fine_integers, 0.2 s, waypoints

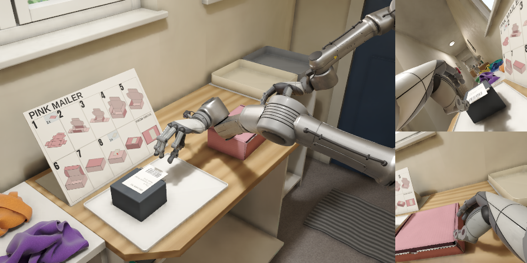R 679 -145 891, 25 73 -64, 94 -34 -1, 34, tips 15 26 134, 26 76 136, 7 76 135, -11 43 71. L 779 362 924, 4 73 -68, -4 -68 -73, 44, tips 14 -20 134, 26 -81 136, 7 -81 135, -10 -43 71. Base. Camera 169 1100 1591, 48 -71 -52, -83 -56 0
67924,-14545,89146,-20243,-14113,-9364,3374,1453,2598,13409,2600,7592,13559,689,7593,13520,-1061,4315,7124,77936,36222,92428,-23171,714,-305,4410,1365,-2046,13383,2572,-8093,13558,676,-8058,13532,-1040,-4347,7131,0,0,0

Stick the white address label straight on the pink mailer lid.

68044,-14543,88631,-20302,-14167,-9403,3536,1448,2439,13460,2594,7559,13539,699,7558,13528,-1061,4315,7133,78206,36512,91836,-23171,719,-297,4408,1337,-2023,13378,2569,-8106,13543,674,-8048,13529,-1062,-4348,7163,-2,-3,-4
